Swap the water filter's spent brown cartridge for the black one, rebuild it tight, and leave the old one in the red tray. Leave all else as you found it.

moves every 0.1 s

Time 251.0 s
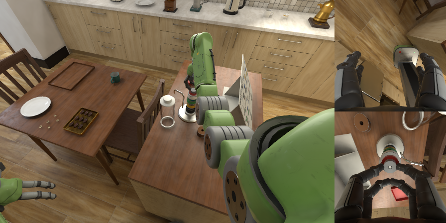C551 R537648415503600506409500541023t519480646i518520646m482505641r482494641e537604337 L388649278500600499588501547126t518574647i518426647m482426647r482574647e440612227 E472550

hold
R502498497500515500500
R503498496500529500500
R504498495500536500500
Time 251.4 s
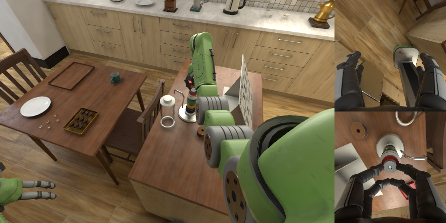C551 R538648415504600505423500564023t519480646i518520646m482505641r482494641e537604337 L388649278500600499588501547126t518574647i518426647m482426647r482574647e440612227 E472550

R504498494500534500500
R502498496500522500500
R501498497
hold
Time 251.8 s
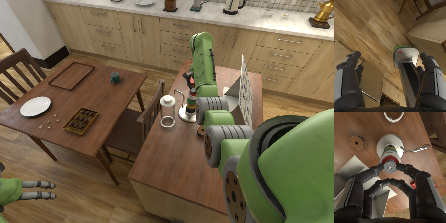C551 R538648414505600504442500581023t518480646i518520646m482505641r482494641e537605337 L388649278500600499588501547126t518574647i518426647m482426647r482574647e440612227 E472550

hold
R502499496500522500500
R503500494500540500500
R502499495500531500500
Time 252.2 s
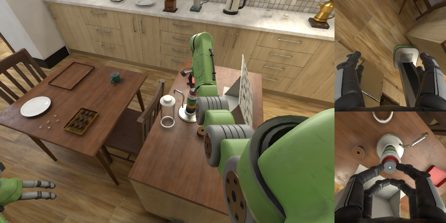C551 R539648413506600502472500596023t518480646i518520646m482505641r482494641e537605337 L388649278500600499588501547126t518574647i518426647m482426647r482574647e440612227 E472550

R501499497500513500500
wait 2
Rt500516494i500478491m500490496r500510496
Rt500506499i500492498m500497499r500503499
Rt500499500i500501500m500501500r500499500
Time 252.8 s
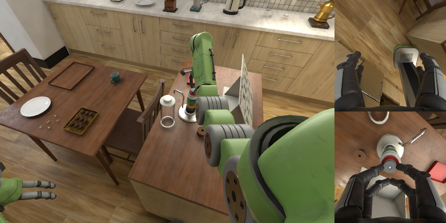C551 R539648413507600501476500597024t517480647i518520646m482505641r482494642e537605337 L388649278500600499588501547126t518574647i518426647m482426647r482574647e440612227 E472550

Rt501499500i500501500
Rt501499500i500502500m500502500r500499500
Rt500498500i500502500m500502500r500498500
Rt500495499i500505500m500508501r500492501
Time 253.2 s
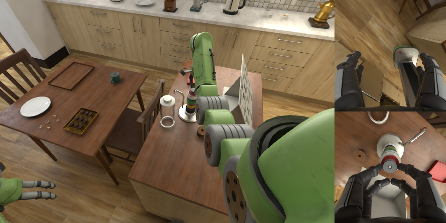C551 R539648413506600501477500597030t518477647i518523647m482508642r482491642e537605337 L388649278500600499588501547126t518574647i518426647m482426647r482574647e440612227 E472550

Rt500493499i500506500m500514503r500486503
Rt500496500i500504500m500515504r500485504
Rt500499500m500512503r500488503
Rm500508502
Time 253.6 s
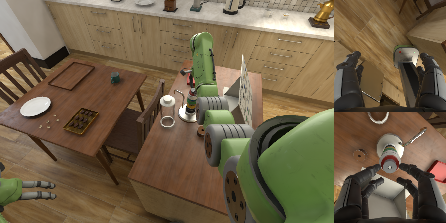C551 R539648413507600501477500597039t518472647i518527647m482524645r482476646e537605337 L388649278500600499588501547126t518574647i518426647m482426647r482574647e440612227 E472550

Rr500496501
hold
hold
R499489498t500496500i500505500m500505500r500495500
R498479497r500495500
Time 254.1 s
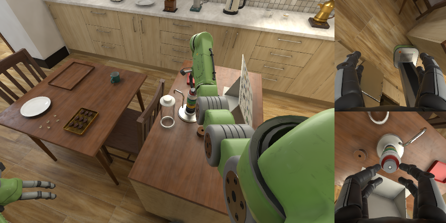C551 R539647412506600501477500597041t518471646i518528647m482527646r482472647e537604337 L388649278500600499588501547126t518574647i518426647m482426647r482574647e440612227 E472550

R497473497i500504500
R494474495
R486475492
R476479487500501501500
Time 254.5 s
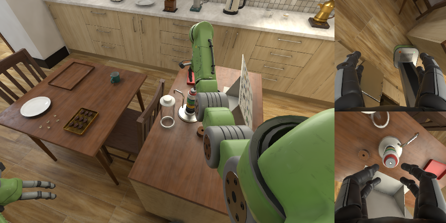C551 R536637411506600502477500597048t518468646i518532647m482531646r482468647e535600338 L388649278500600499588501547126t518574647i518426647m482426647r482574647e440612227 E472550

R464485481499501502500
R455490475499501503500
R452494472499502503500
R453497472499502503500
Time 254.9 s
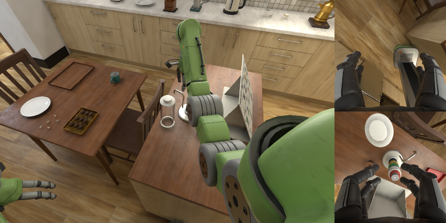C551 R519632402503600502479499598048t518468646i518532647m482531646r482468647e528598330 L388649278500600499588501547126t518574647i518426647m482426647r482574647e440612227 E472550

R458499474
R463500476499501502500
R471501482
R480501488e492494494 Le499501501
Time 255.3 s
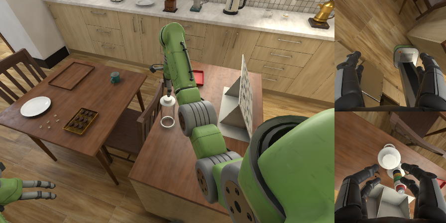C550 R503632393501600501480499598048t518468646i518532647m482531646r482468647e522598324 L388649278500600499588501547126t518574647i518426647m482426647r482574647e440612227 E472550

R490500494499500501500
hold
hold
hold
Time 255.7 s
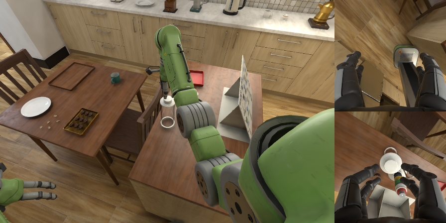C551 R501633392500600500480500598048t518468646i518532647m482531646r482468647e521597322 L388650278500600499588501547126t518574647i518426647m482426647r482574647e440613227 E472550

hold
hold
R501510499
R501521499
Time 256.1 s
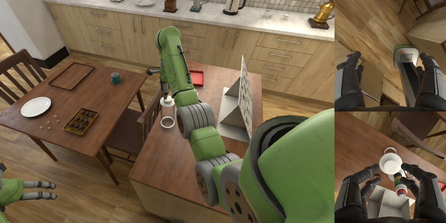C550 R501636392500600500480500598048t518468646i518532647m482531646r482468647e521599323 L388650278500600499588501547126t518574647i518426647m482426647r482574647e440613227 E472550

R501523499
R500519499
R500515499
R500511498
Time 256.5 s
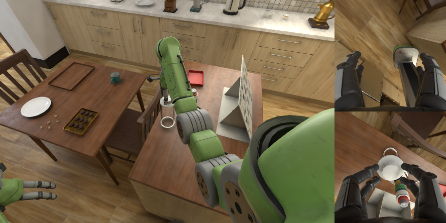C551 R501644392500600500480500598048t518468646i518532647m482531646r482468647e521606322 L388650278500600499588501547126t518574647i518426647m482426647r482574647e440613227 E472550

R500505498
hold
hold
R502499500t500503500i500497500m500498500r500503500
R503499502t500505500i500495500m500496500r500505500
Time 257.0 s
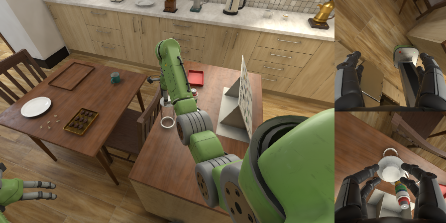C551 R501645392500600500480500598047t518469646i518532647m482531646r482469647e522607322 L388650278500600499588501547126t518574647i518426647m482426647r482574647e440613227 E472550

Ri500495500
Rt500505500i500495500m500496500r500505500
R500500498t500505500i500495500m500496500r500505500
Rt500505500i500495500m500496500r500505500
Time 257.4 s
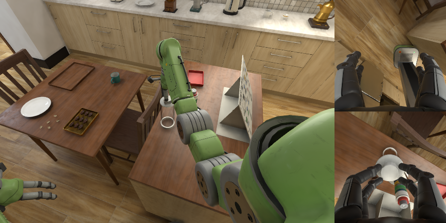C551 R501645393500600500480500598034t518475647i518526647m482526646r482475646e522607322 L388650278500600499588501547126t518574647i518426647m482426647r482574647e440613227 E472550

Rt500505500i500495500m500496500r500505500
Rt500505500i500495500m500496500r500505500
Rt500499500i500499500m500496500r500505500
Rm500496500r500505500
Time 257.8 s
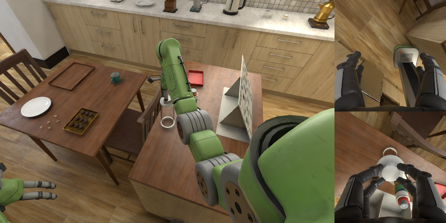C550 R501645393500600500480500598029t518478647i518523647m482522646r482480647e522607322 L388650278500600499588501547126t518574647i518426647m482426647r482574647e440613227 E472550

Ri500500499m500496500r500505500
Rm500496501r500500499
Rt500506498i500492497m500494498r500508497
Rt500517494i500476491m500479491r500523490
Rt500526489i500464483m500467482r500536481
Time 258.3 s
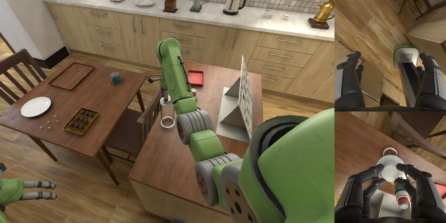C551 R501646393500600500480500598025t518479646i518521646m482517646r482483646e522607322 L388650278500600499588501547126t518574647i518426647m482426647r482574647e440613227 E472550

Rt500521492i500470487m500472486r500530485
Rt500518493i500472488m500475488r500527487
hold
R501498499
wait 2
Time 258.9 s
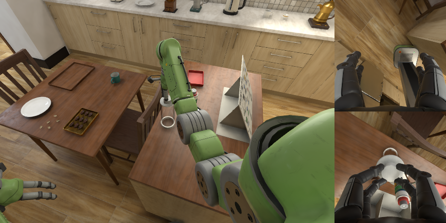C551 R501645393500600500480500598024t519480646i518521646m482517645r482484646e522607322 L388650278500600499588501547126t518574647i518426647m482426647r482574647e440613227 E472550

R501498498
hold
hold
R499488499
R499478500
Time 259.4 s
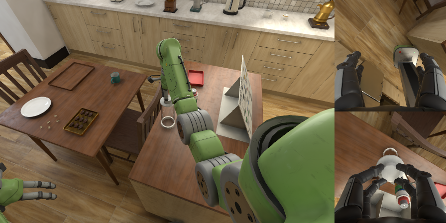C551 R501644393500600500480500598024t519480646i518521646m482517645r482484646e522606322 L388650278500600499588501547126t518574647i518426647m482426647r482574647e440613227 E472550

R499474500500495500500t500519492i500470487m500474488r500528486
R500477500500489500500
R499477502500483500500t499522490i500467484m500471485r500532483
R498477503500477500500t499524488i500464481m500468482r500535480
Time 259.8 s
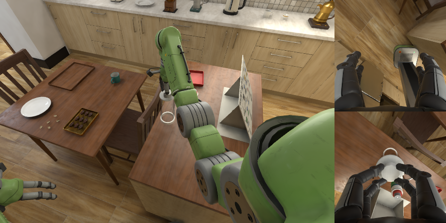C551 R501634394500600500467500594024t519480646i518520646m482516645r482484646e521598324 L388650278500600499588501547126t518574647i518426647m482426647r482574647e440613227 E472550

R498477504500474500500t499525487i500462479m500466481r500537478
R500478505500473500500t499525488
R501481505500472500500i501462480
R502482505500472500500
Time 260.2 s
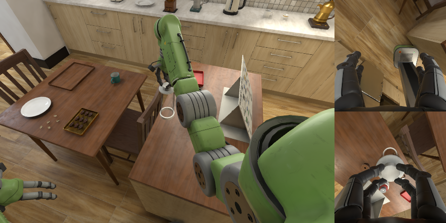C551 R500626396500600500433500574023t519481645i518520645m482517645r482484646e521588326 L388650278500600499588501547126t518574647i518426647m482426647r482574647e440613227 E472550

R502483505500472500500
R501484506500473500500
R501484506500472500500e500476505 Le499501501
R502484505501472500500e500480505 Le499502501
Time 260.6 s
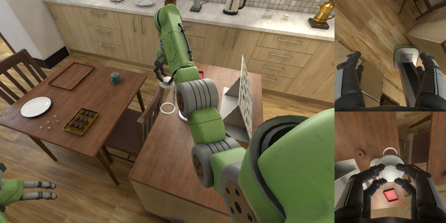C551 R501620399500600499409500541023t519481645i518520645m482517645r482484646e521579328 L388650278500600499588501547126t518574647i518426647m482426647r482574647e440614227 E472550

R502483505501472500500e500485506 Le499502501
R502485505500472500500
R502485505500472500500e499491509
R502487504500473500500
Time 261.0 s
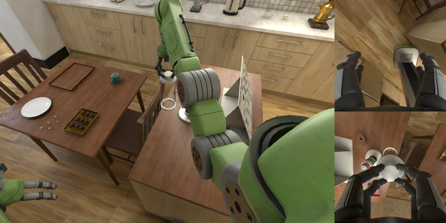C551 R502614402500600500400500501023t519481645i518520645m482517645r482484646e521574331 L388650278500600499588501547126t518574647i518426647m482426647r482574647e440615227 E472550

R503488504500473500500
R504486505501472500500e501490507
R505487504501472500500e501494508
R504487504500472500500e501493508
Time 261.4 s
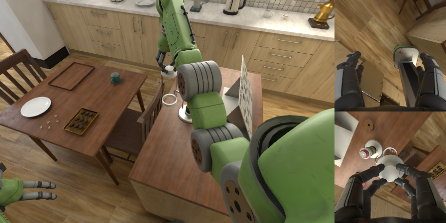C551 R503609404500600500408500461023t519481645i518520645m482517645r482485646e521569333 L388650278500600499588501547126t518574647i518426647m482426647r482574647e440614227 E472550

R504486504500472500500e501489507
R505487503500472500500e501488506
R505487503500472500500e502489506 Le499501501
R505487503500472500500e501490507 Le499502501
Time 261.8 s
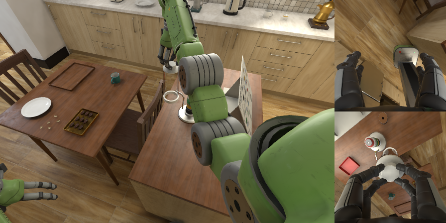C551 R505605407500600499431500427023t519481645i518520645m482517645r482485646e522566335 L388651278500600499588501547126t518574647i518426647m482426647r482574647e440615227 E472550

R506487504501472500500
R507487504501472500500i501462479m501466481r501536478e502489506 Le499501502
R507488504500472500500i501462479m501466481r501536478
R508489504500472500500i501462479m501466481r501536478e503491507
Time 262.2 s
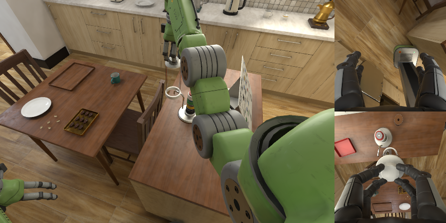C551 R507600409500600500466500406023t519481645i518520645m482517645r482485646e523560337 L388650278500600499588501547126t518574647i518426647m482426647r482574647e440615227 E472550

R508489503500473500500i501462479m501466481r501536478
R509489502501473500500i501462479m501466481r501536478e503492505
R510488502501472500500i501462479m501466481r501536478
R510489502500472500500i501462479m501466481r501536478
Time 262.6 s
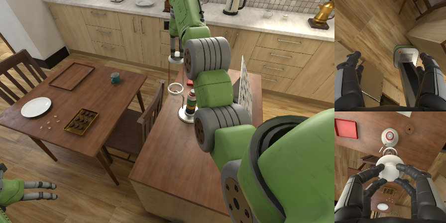C551 R511596412500600500506500400023t519481645i518520645m482516645r482485646e524556339 L388650278500600499588501547126t518574647i518426647m482426647r482574647e440615227 E472550

R511489502500472500500i501462479m501466481r501536478e505494506
R511491501500472500500i501462479m501466481r501536478
R513492500501472500500i501462479m502466481r501536478e506497504
R514491499500472500500i502462479m502466482r502536478e507496503
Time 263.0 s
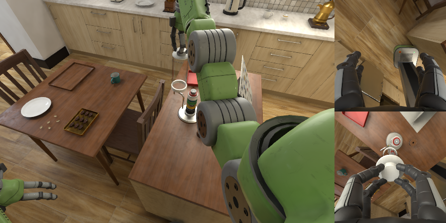C551 R516592413500600500546499411023t519481645i518520645m482516645r482485646e527553340 L388650278500600499588501547126t518574647i518426647m482426647r482574647e440615227 E472550

R515491499500472500500i502462479m502467482r502536478
R515492499500472500500i502462479m502467482r502536478e507494502
R517496498500472500500i502462479m502467482r502536478e508500502
R518498497500472500500i502462479m502467482r502536478e509502500
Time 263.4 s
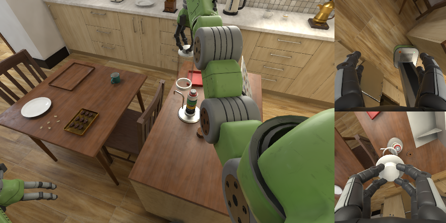C551 R522590414500600500577499437023t519481645i518520645m482516645r482485646e530552341 L388650278500600499588501547126t518574647i518426647m482426647r482574647e440615227 E472550

R518500495500472500500i502462479m502467482r502536478e509503498
R519502493500473500500i502462479m502467482r502536478e509505497 Le500497500
R519504492500474500500i502462479m502467482r502536478e509508496
R518505491500476500500i502462479m502467482r502536478e509507495
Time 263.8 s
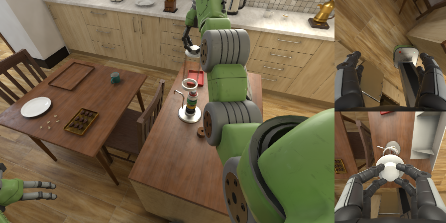C551 R530590412500600500596500472023t519481645i518520645m482516645r482485646e534553339 L388650278500600499588501547126t518574647i518426647m482426647r482574647e440614227 E472550

R514505491500482500500i502462479m502467482r502536478e507506495 Le499500501
R510503493500488500500i502462479m502467482r502536478
R505502495500494500500i502462479m502467482r502536478
Ri502462479m502467482r502536478
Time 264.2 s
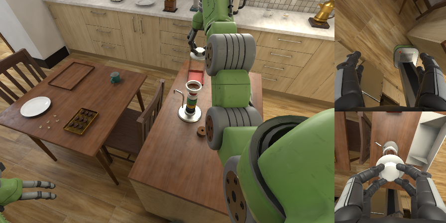C551 R535592411500600500600500491023t519481645i518520645m482516645r482485646e537554337 L388649278500600499588501547126t518574647i518426647m482426647r482574647e440613227 E472550

Ri502462479m502467482r502536478
Ri502462479m502467482r502536478
Ri502462479m502467482r502536478
Ri502462479m502467482r502536478
R500498497i502462479m502467482r502536478
Ri502462479m502467482r502536478
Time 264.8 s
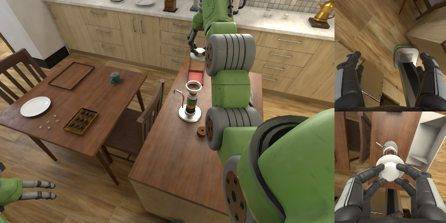C551 R535592410500600500600500491023t519481645i518520645m482516645r482485646e537554337 L388649278500600499588501547126t518574647i518426647m482426647r482574647e440613227 E472550

R499499497500499500500i502462479m502467482r502536478
Ri502461479m502467482r502536478
Ri502461479m502467482r502536478
Ri502461479m502467482r502536478
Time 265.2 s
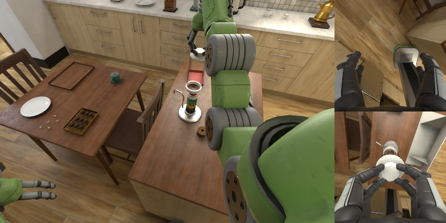C551 R535592410500600500600500492023t519481645i518520645m482516645r482485646e537554337 L388649278500600499588501547126t518574647i518426647m482426647r482574647e440613227 E472550

R501502498i502461479m502467482r502536478
R503509500i502461479m502467482r502536478
R504516501i502461479m503467482r502536478
R502518500i502461479m503467482r502536478
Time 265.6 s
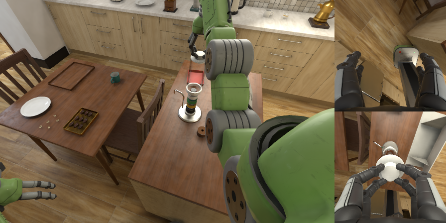C551 R536597411500600500600500492023t519481645i518520645m482516645r482485646e537557337 L388649278500600499588501547126t518574647i518426647m482426647r482574647e440613227 E472550

R500516499i502461478m503467482r502536478
R499513498i503461478m503467482r502536478
R499509498i503461478m503467482r503536478
Ri503461478m503467482r503536478
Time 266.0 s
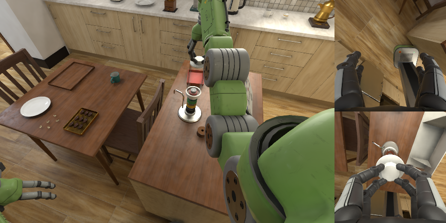C551 R536603411500600500600500492023t519481645i518520645m482516645r482485646e537563337 L388649278500600499588501547126t518574647i518426647m482426647r482574647e440613227 E472550

Ri503461479m503467483r503536478
Ri503461479m503467483r503536478
Ri503461478m503467482r503536478
R500505498i503461478m503467482r503536478
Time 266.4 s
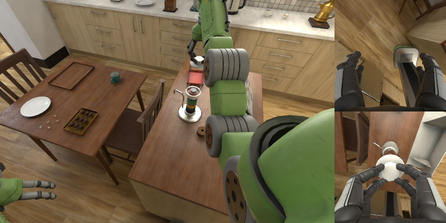C551 R536603411500600500600500492023t519481645i518520645m482516646r482485646e537563337 L388649278500600499588501547126t518574647i518426647m482426647r482574647e440613227 E472550

R500516498i503461478m503467482r503536477
R500528498i503461478m503467482r503537477
R501537497t498524489i503461478m503467482r503536478
R502542497i503461478m503467482r503536478
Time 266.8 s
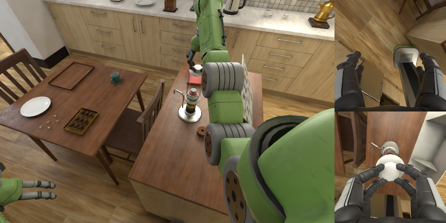C551 R536616411500600500600500492023t519481645i518520645m482516646r482485646e537573337 L388649278500600499588501547126t518574647i518426647m482426647r482574647e440613227 E472550

R502543497i503461478m503467482r503536478
R501536498i503461478m503467482r503536478e500523496
R501526497i503461478m503467482r503536478
R500516497i503461478m503467482r503536478
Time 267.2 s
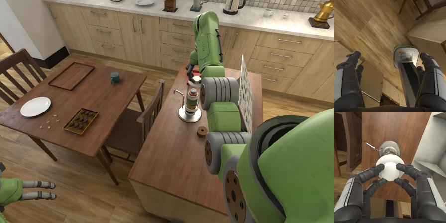C551 R536631411500600500600500492023t519481645i518520645m482516646r482485646e537584335 L388649278500600499588501547126t518574647i518426647m482426647r482574647e440613227 E472550

R499512497i503461478m503467482r503536478
R499508498i503461478m503467482r503536478
Ri503461478m503467482r503536478
Ri503461478m503467482r503536478
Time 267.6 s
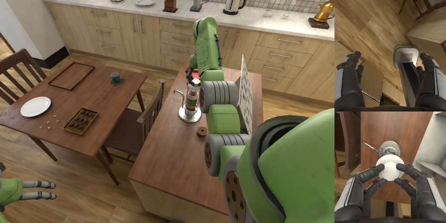C551 R536634411500600500600500492023t519481645i518520645m482516646r482485646e538587335 L388649278500600499588501547126t518574647i518426647m482426647r482574647e440613227 E472550

Ri503461478m503467482r503536478
Ri503461478m503467482r503536478
R498500497i503461478m503467482r503536478
R496502497i503461478m503467482r503536478
R495505497i503461478m503467482r503536478
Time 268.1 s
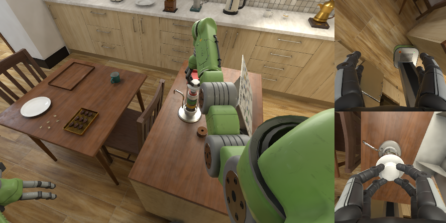C551 R535635411500600500600500492023t519481645i518520645m482516646r482485646e537588335 L388649278500600499588501547126t518574647i518426647m482426647r482574647e440613227 E472550

R497506498i503461478m503467482r503536478
R499507498i503461478m504467482r503536478
R500507499i503461478m504468482r503536478
R500505498i503461478m504468482r503536478
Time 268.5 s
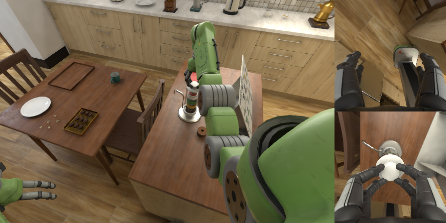C551 R535639411500600500600500492024t519481645i518520645m482516646r482485646e537590334 L388649278500600499588501547126t518574647i518426647m482426647r482574647e440613227 E472550

Ri503461478m504468482r503536478
Ri503461478m504468483r503536478
Ri503461478m504468483r503536478
Ri503461478m504468483r503536478
R499499497501512500500i503461478m504468483r503536478
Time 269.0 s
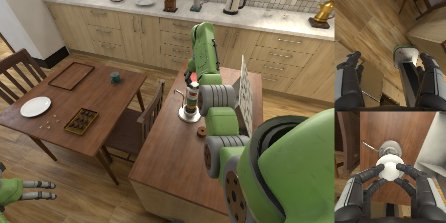C551 R535639411500600500600500490024t519481645i518520645m482516646r482485646e537590334 L388649277500600499588501547126t518574647i518426647m482426647r482574647e440613227 E472550

R499499497501534500500i503461478m504468483r504536478
R499499497500549500500i504461478m504468483r504536478
R500499497500554500500i504461478m504468483r504536478
R500499497500556500500i504461478m504468483r504536478
